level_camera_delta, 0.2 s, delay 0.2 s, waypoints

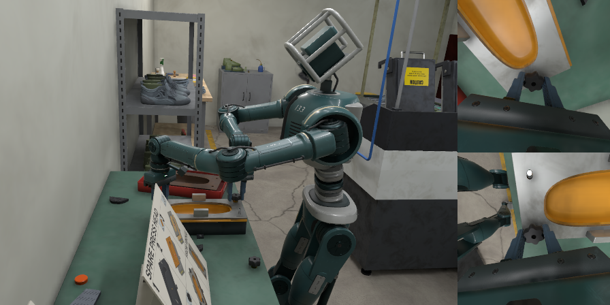R 60 603 1314, 0 100 1, -96 0 -30, 36. L -204 600 1233, 0 100 0, -56 0 -83, 36. Base. Camera 697, 2 31 95, 100 -6 0

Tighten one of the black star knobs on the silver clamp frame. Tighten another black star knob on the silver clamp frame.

R501501501500556501464 L500499502499556500464 B500500500
